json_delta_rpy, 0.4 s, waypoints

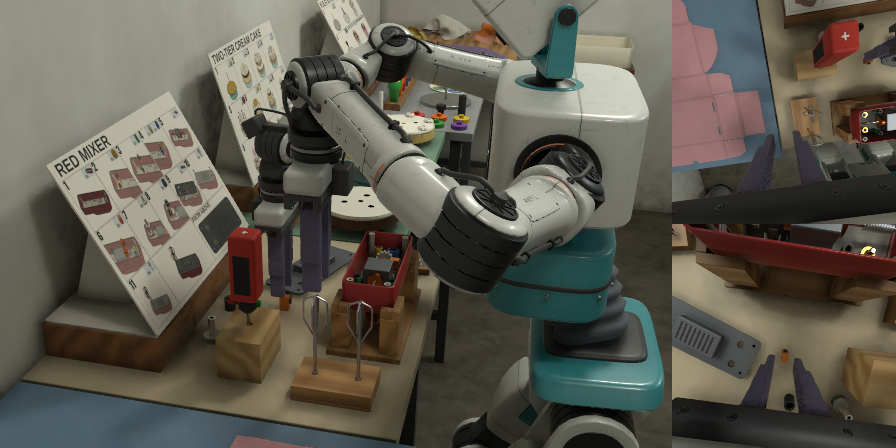R 481 54 870, 0 0 -100, 1 100 0, 31. L 348 331 1048, 0 0 -100, -1 -100 0, 30. Base. Camera 114 1247 1549, 20 -89 -41, -97 -23 1

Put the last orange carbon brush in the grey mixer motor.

{"right": {"position": {"x": -1.1, "y": 1.2, "z": -19.2}, "rotation": {"roll": 0.0, "pitch": 0.0, "yaw": 2.5}}, "left": {"rotation": {"roll": -0.1, "pitch": 0.0, "yaw": 0.0}}}
